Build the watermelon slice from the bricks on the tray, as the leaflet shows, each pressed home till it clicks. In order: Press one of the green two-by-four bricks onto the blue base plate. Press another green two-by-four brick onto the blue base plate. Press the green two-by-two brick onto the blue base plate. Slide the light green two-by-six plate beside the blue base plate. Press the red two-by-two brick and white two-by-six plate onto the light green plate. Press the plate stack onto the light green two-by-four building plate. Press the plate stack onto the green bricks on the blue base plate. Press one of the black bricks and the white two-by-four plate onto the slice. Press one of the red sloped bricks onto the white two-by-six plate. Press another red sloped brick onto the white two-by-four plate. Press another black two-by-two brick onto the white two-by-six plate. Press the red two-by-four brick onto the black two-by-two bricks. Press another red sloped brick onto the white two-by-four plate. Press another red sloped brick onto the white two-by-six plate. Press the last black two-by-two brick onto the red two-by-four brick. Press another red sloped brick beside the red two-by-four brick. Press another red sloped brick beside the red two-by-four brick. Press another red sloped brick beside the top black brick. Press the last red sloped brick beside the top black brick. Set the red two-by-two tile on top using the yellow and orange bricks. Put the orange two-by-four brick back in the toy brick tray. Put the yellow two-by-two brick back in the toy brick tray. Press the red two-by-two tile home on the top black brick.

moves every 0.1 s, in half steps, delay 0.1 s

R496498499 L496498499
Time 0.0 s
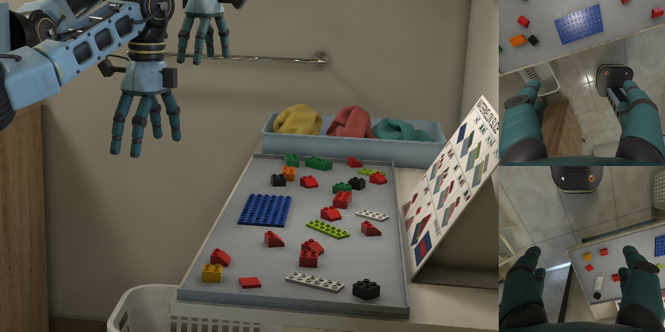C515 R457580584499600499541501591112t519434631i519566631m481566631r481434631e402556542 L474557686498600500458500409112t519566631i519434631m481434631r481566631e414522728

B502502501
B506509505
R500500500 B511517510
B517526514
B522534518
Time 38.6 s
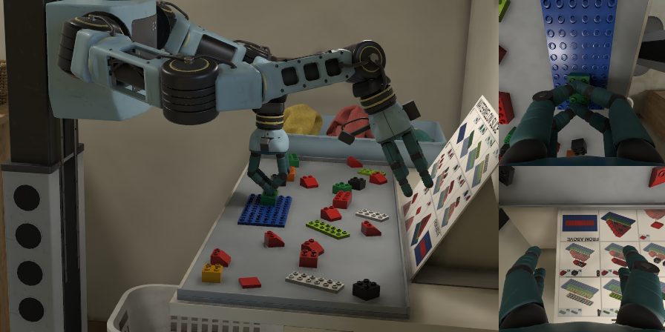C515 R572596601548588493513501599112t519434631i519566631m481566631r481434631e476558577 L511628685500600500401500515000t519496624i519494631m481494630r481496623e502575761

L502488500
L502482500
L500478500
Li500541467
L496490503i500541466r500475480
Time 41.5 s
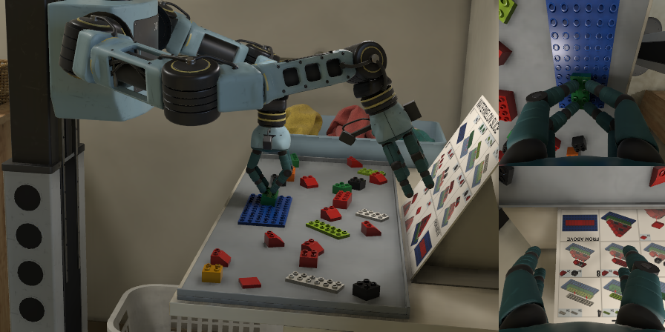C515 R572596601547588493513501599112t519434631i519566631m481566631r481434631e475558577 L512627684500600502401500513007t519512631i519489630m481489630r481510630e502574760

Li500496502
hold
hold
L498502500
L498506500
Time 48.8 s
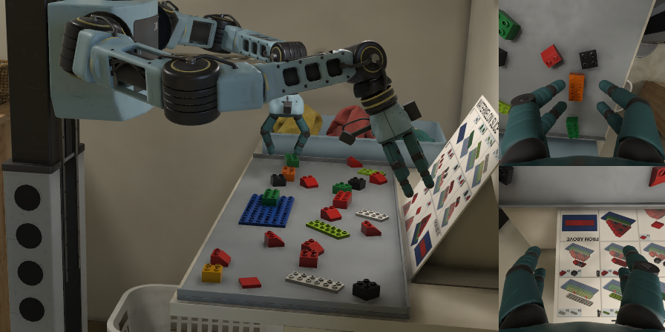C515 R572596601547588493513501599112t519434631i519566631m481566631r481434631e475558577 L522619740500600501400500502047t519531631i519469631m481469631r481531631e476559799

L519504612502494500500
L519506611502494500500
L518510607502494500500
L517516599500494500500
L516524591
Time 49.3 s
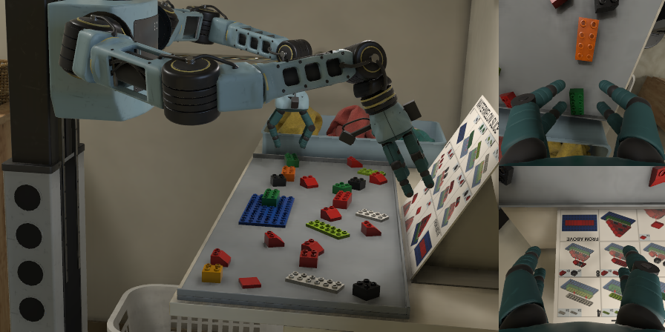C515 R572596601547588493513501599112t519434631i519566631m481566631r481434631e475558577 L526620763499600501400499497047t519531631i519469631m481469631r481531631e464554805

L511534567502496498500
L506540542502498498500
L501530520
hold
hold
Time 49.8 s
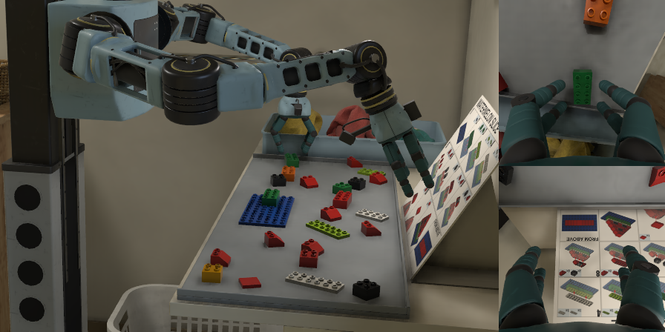C515 R572596601547588493513501599112t519434631i519566631m481566631r481434631e475558577 L528627774499600501400499495047t519531631i519469631m481469631r481531631e461553806

L498500500
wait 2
L498502500
L498508500
L498516498
L498524498
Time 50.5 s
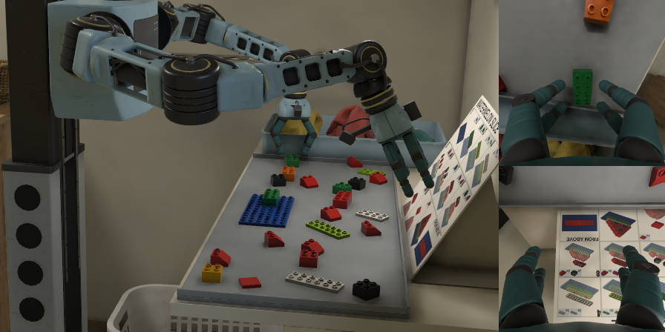C515 R572596601547588493513501599112t519434631i519566631m481566631r481434631e475558577 L528628775500600501400500495047t519531631i519469631m481469631r481531631e461554806

L496528499
L496530499
L496524501
L498518500
hold
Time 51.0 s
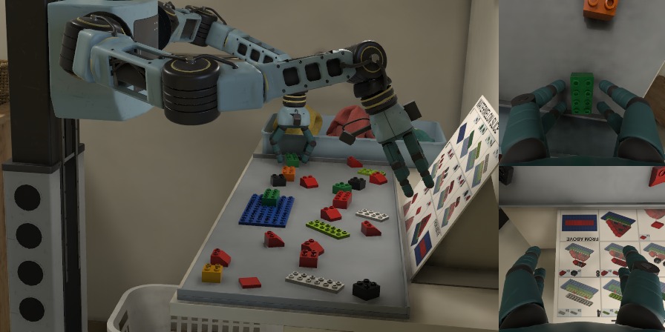C515 R572596601547588493513501599112t519434631i519566631m481566631r481434631e475558577 L528634775500600501400500495047t519531631i519469631m481469631r481531631e462555806

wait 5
L498498498
hold
hold
Lt500495500i500505500m500505500r500495500
hold
Lt500495500i500505500m500505500r500495500
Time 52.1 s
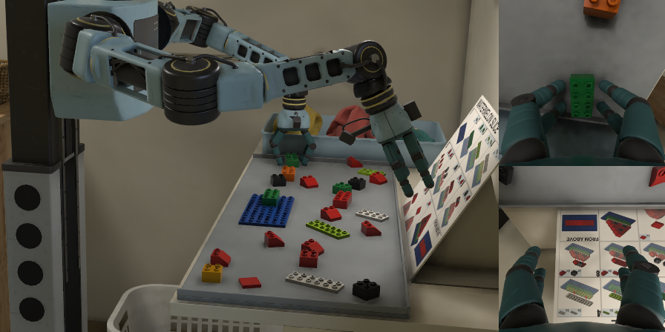C515 R572596601547588493513501599112t519434631i519566631m481566631r481434631e475558577 L528635775500600501400500495046t519531631i519469631m481469631r481531631e462555806

Lt500494500i500505500m500505500r500495500
Lt500494500i500505500m500505500r500495500
Lt500494500i500505500m500505500r500494500
Lt500494500i500505500m500505500r500495500
Lt500494500i500505500m500505500r500495500
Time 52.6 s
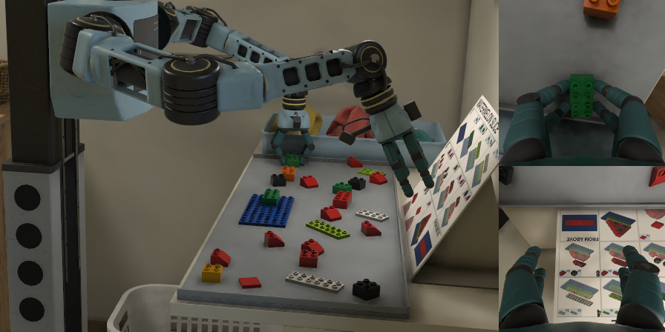C515 R572596601547588493513501599112t519434631i519566631m481566631r481434631e475558577 L528635775500600501400500495030t519522631i519477631m481477631r481523631e462555806

Lt500494500i500506500m500505500r500494500
Lt500493500i500506500m500506500r500494500
Lt500493499i500507499r500493499
Lt500498499i500502499m500507499r500493499
Lm500503499r500492499
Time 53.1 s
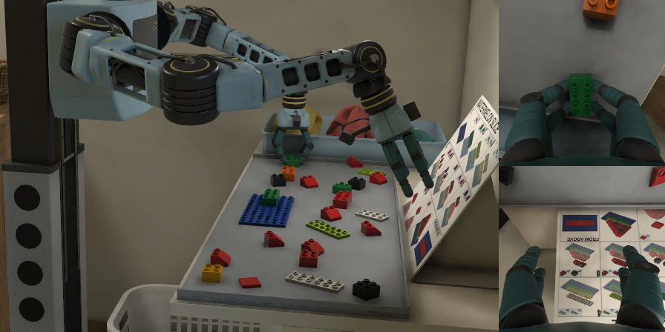C515 R572596601547588493513501599112t519434631i519566631m481566631r481434631e475558577 L528634774500600501400500495023t519518632i519479632m481479632r481520632e462555806

Lt500490497i500513496m500512496r500489496
L498504500t500479491i500530487m500528487r500473487
L498500500t500470484i500542475m500541475r500461474
L500494498t500469483i500544472m500543472r500459472
L498484498
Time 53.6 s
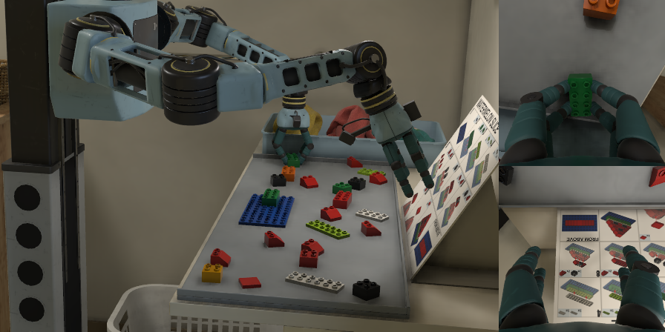C515 R572596601547588493513501599112t519434631i519566631m481566631r481434631e475558577 L528634774500600501400500495019t519515631i519480631m481481631r481517631e462555806

L497472496t500472484
L497466496
L497464494
L497470496
L500478498
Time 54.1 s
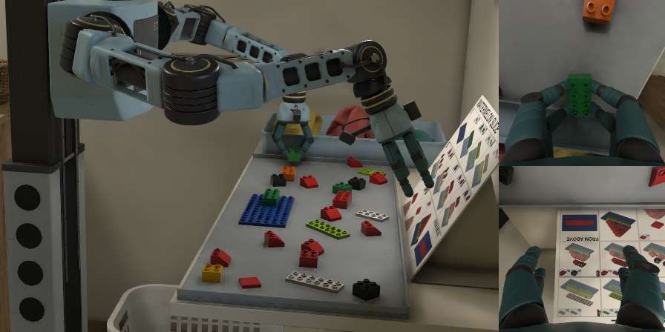C515 R572596601547588493513501599112t519434631i519566631m481566631r481434631e475558577 L528629774500600501400500495018t519514630i519480631m481482631r481516630e461554806

L498488498
hold
hold
hold
L496488486
L494478469
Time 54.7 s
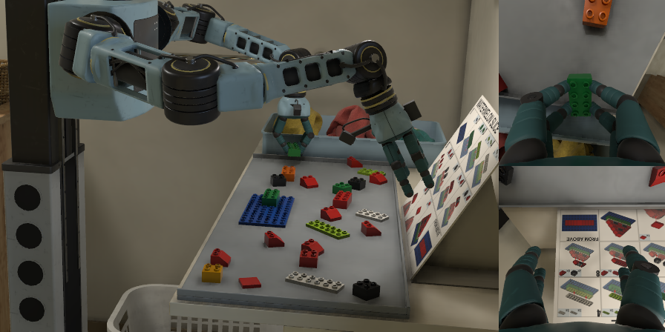C515 R572596601547588493513501599112t519434631i519566631m481566631r481434631e475558577 L528627774500600501400500495018t519514630i519480631m481481631r481516630e461553807

L490470441500502500500
L485470417
L483476401500504500500
L480484394500506500500
L479490390498508500500e553520475
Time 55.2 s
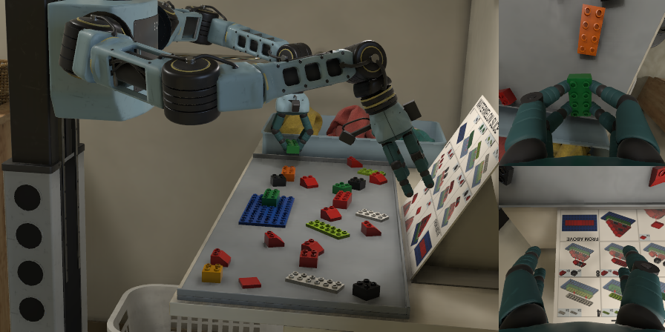C515 R572596601547588493513501599112t519434631i519566631m481566631r481434631e475558577 L526622762500600502400500496018t519514630i519480631m481481631r481516630e464555805

L477494390498508500500
L477496390498508498500
L475496390500508498500
L477496390500508498500
L477496390498508500500
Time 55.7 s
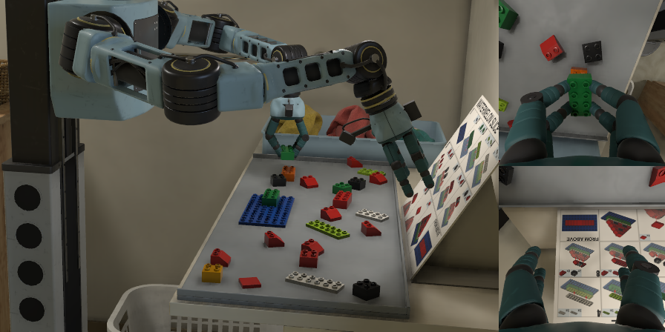C515 R572596601547588493513501599112t519434631i519566631m481566631r481434631e475558577 L522621739501600501400500502018t519514630i519480631m481481631r481516630e476560799

L477498390498508500500
L477498390498508500500
L477498390498508498500e565522427
L477496390498508498500
L478496392498508498500
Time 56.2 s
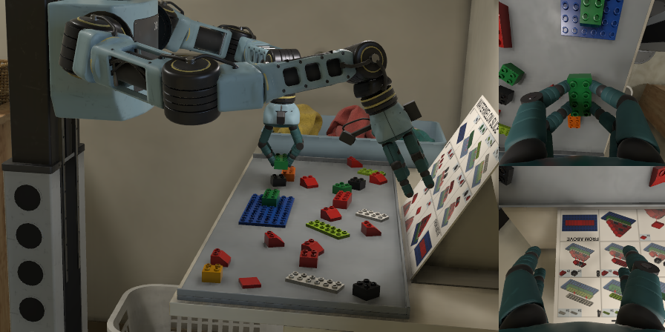C515 R572596601547588493513501599112t519434631i519566631m481566631r481434631e475558577 L518620715501600501400501508018t519514630i519480631m481481631r481516630e490566786

L478496392498508498500
L477498390498508498500
L477498390
L477498390498508500500
L478500392498508498500
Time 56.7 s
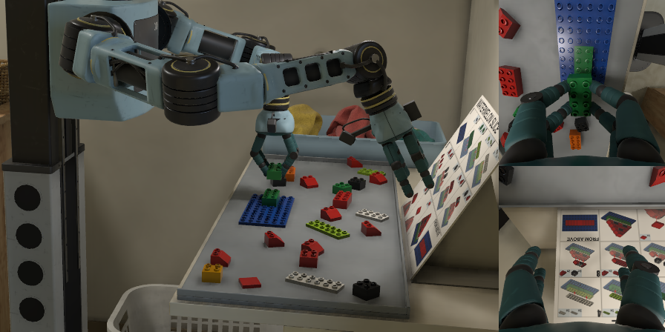C515 R572596601547588493513501599112t519434631i519566631m481566631r481434631e475558577 L514620692501600501401501513018t519514630i519480631m481481631r481516630e501570767

L478506394
L480516396498504498500
L483528401
L484538413
L490546441
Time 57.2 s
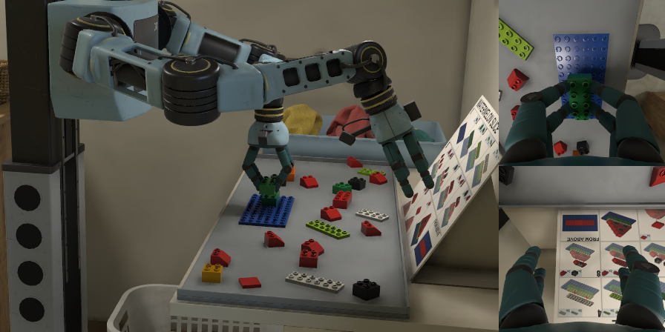C515 R572596601547588493513501599112t519434631i519566631m481566631r481434631e475558577 L510622670501600501401501517018t519514630i519480631m481481631r481516630e505572746

L494546469
L497532490
hold
L498506502
hold
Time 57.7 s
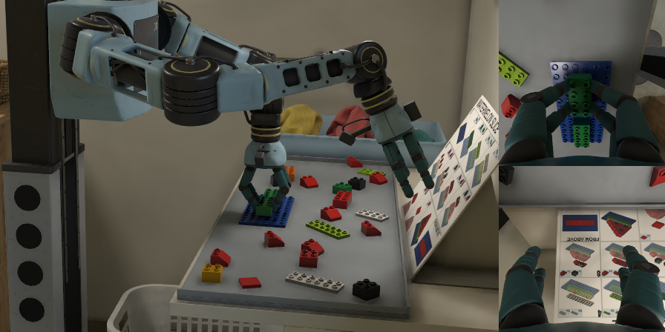C515 R572596601547588493513501599112t519434631i519566631m481566631r481434631e475558577 L509630662502600500401502517018t519514630i519480631m481481631r481516630e505575738

hold
hold
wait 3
L499498504
hold
hold
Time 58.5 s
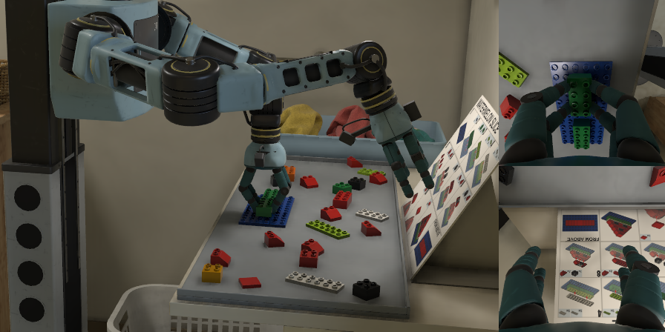C515 R572596601547588493513501599112t519434631i519566631m481566631r481434631e475558577 L509630662502600500401502517018t519514630i519480631m481481631r481516630e504575739

hold
L498502502502502500500
L498502502502502502500
L498502502
L498502502
L498504502500502500500
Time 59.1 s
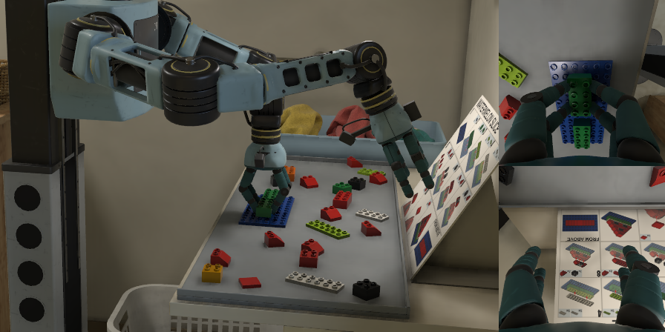C515 R572596601547588493513501599112t519434631i519566631m481566631r481434631e475558577 L509631662501600501402501518018t519514630i519480631m481481631r481516630e504575738

L498504502
L498504502
L498504502
L498506502
L498508502
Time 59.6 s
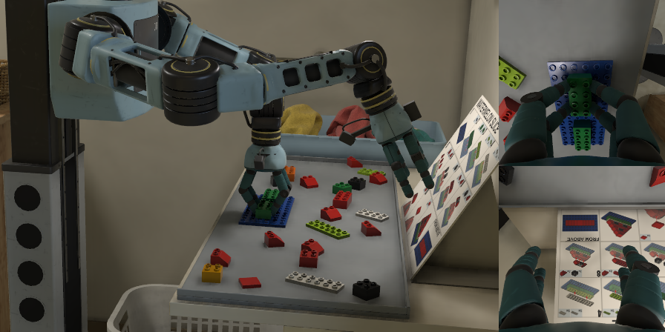C515 R572596601547588493513501599112t519434631i519566631m481566631r481434631e475558577 L509632662501600501402501519018t519514630i519480631m481481631r481516630e504576738

L500510502
L500512502
hold
hold
hold
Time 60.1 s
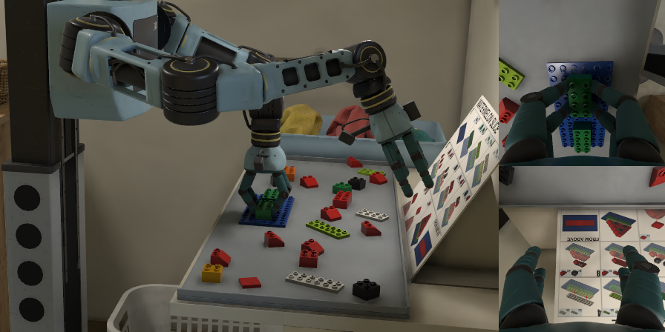C515 R572596601548588493513501599112t519434631i519566631m481566631r481434631e475558577 L509633662501600501402501519018t519514630i519480631m481481631r481516630e504576738

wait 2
L498502502t500486494i500525490m500524490r500478490
L498498502t500502500i500501500m500499500r500501500
L500496502t500510501i500493500m500493500r500508501
L500496502t500515500i500488499m500488499r500514500
Li500491499m500491500r500512500
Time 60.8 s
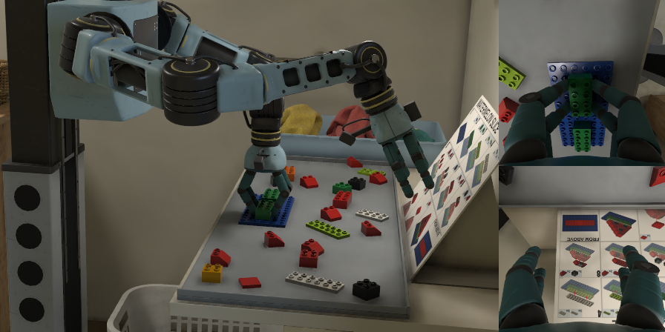C515 R572597601547588493513501599112t519434631i519566631m481566631r481434631e475558577 L509632662501600501402501519029t519521631i519476632m481477631r481521631e504576738

L498498502t500507500i500495500r500507500
L498492502500498500500i500499500m500498500
L498486502
L500476500500496502500
L500470500500494502500
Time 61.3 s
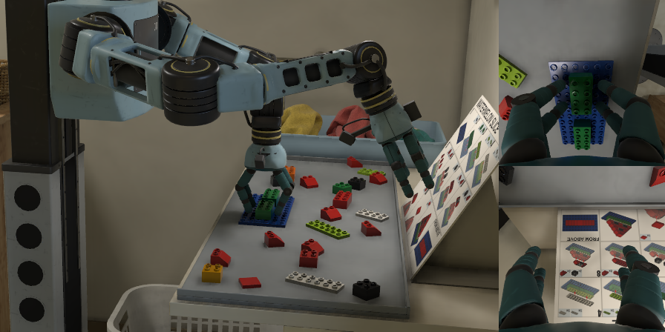C515 R572596601547588493513501599112t519434631i519566631m481566631r481434631e475558577 L509631662501600501402501518045t519530631i519469631m481470631r481530631e504575738

L500472500
L502476500502496502500
hold
hold
hold
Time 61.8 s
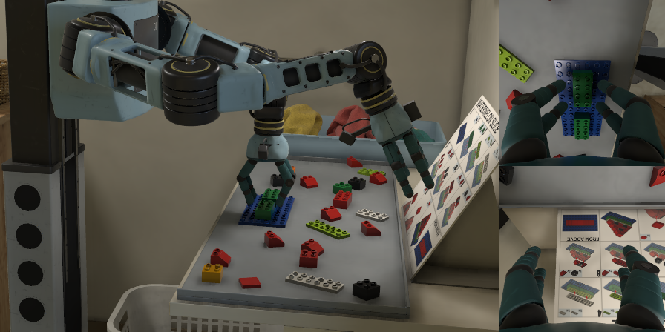C515 R572596601547588493513501599112t519434631i519566631m481566631r481434631e475558577 L510626662500600502401499515045t519530631i519470631m481470631r481530631e505573737

hold
Lt500494500i500506500m500506500r500494500
Lt500488500i500512500m500512500r500488500
Lt500488500i500512500r500488500
Lt500488500i500512500m500512500r500488500
Lt500497500i500504500m500504500r500497500
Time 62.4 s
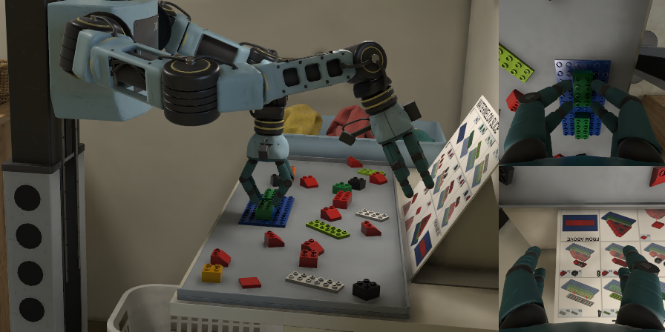C515 R572596601547588493513501599112t519434631i519566631m481566631r481434631e475558577 L510626662500600502401499515024t519519631i519480631m481480631r481520631e505573737

Lt500492498i500513496m500512496r500487496
Lt500496500i500505500m500504500r500495500
Lm500504500
Lt500499500i500502500m500501500r500498500
Lt500488495i500518492m500518492r500482492
